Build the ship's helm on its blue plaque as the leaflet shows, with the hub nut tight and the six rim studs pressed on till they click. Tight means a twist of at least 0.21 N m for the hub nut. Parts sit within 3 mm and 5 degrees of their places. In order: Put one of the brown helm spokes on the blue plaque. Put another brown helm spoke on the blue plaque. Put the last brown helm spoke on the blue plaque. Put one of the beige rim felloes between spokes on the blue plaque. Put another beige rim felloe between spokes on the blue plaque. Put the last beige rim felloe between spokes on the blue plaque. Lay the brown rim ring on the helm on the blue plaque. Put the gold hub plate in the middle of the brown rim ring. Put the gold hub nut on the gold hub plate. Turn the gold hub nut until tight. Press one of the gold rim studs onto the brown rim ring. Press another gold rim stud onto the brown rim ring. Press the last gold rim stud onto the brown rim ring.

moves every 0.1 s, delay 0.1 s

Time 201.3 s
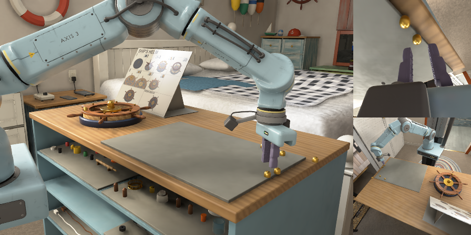C515 R552580426500600500522500403024e478495431

R500508501501498500500
R500512501501497500500
R500514500
R499512500
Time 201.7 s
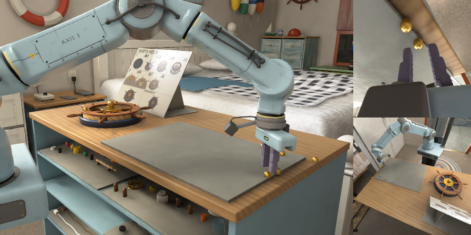C515 R552583426500600501525501403024e479496431

R500509500
R500504500
R500502500
hold
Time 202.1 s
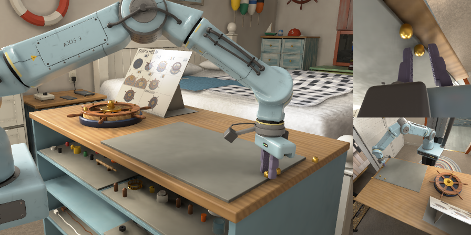C515 R552587427500600501525501403024e480498431

hold
R500500500500500500476
hold
hold
hold
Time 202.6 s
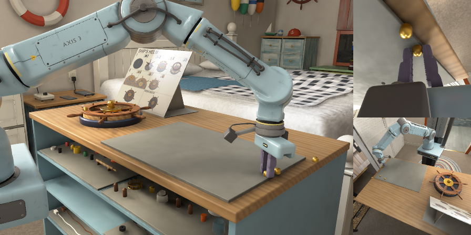C515 R552587427500600501525501403016e480498431

hold
hold
R500499500
R500492500e498498505
R498484502e495492506
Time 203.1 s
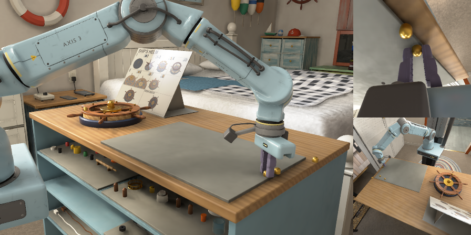C515 R552587427500600501525501403015e480498431

R491479509e490483507
R483477515e484476510
R473477525499501500500e477470516
R464479533e472467521
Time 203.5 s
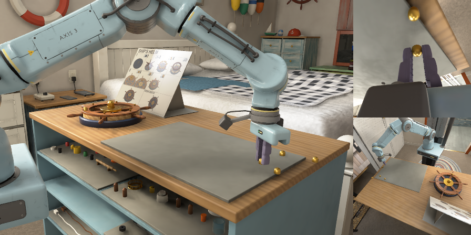C515 R549580429500600501525501403015e475491435

R458482539e468467523
R455486541e466470523
R453488542500501501500e465473523
R453490542e465477522
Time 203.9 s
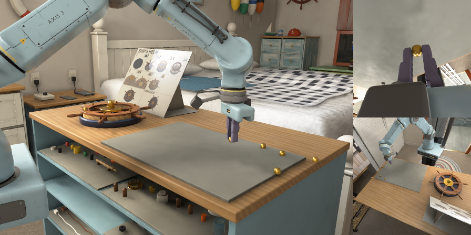C515 R531571446500600500525500403015e461477444

R454493542
R454494542
R454495542500500500500
R453497542500501500500
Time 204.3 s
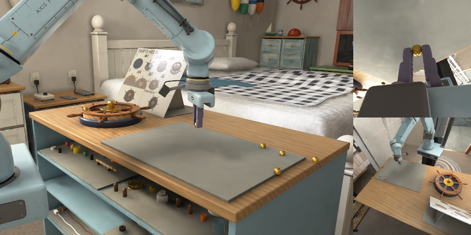C515 R510567465500600500523500403015e446468454

R452498543
R453499543
R454500542
R453500543500501500500
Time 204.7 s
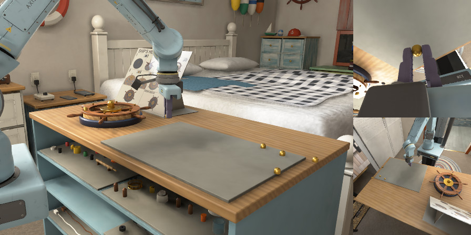C515 R489566484500600500523500403015e432463461

R453500542
R453500543
R453500543500500500500e468502519
R453500543
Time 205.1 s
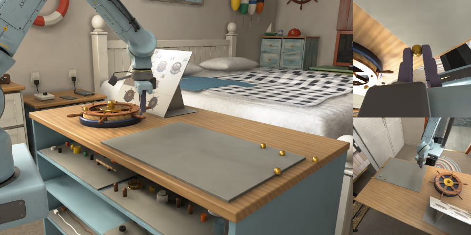C515 R469566503500600500521500402015e419462469

R453501542500501500500
R454503541
R457505539
R463507534
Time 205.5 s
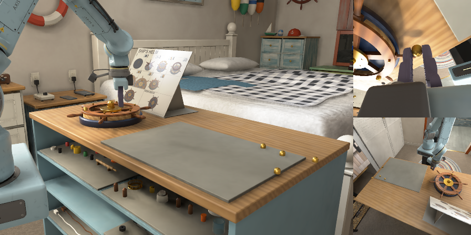C515 R449567522500600500520500402015e405464477

R471509527
R477510521
R485510513
R492508507
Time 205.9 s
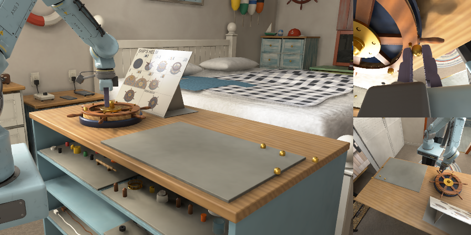C515 R435570535500600499520499402015e398469483

R497506502
hold
R500500500500501500500
R500499500
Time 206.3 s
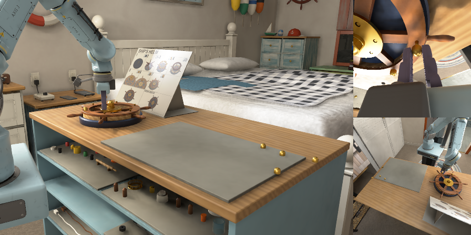C515 R433573536500600500521500402015e398471485

hold
hold
hold
R501502499
R501503499
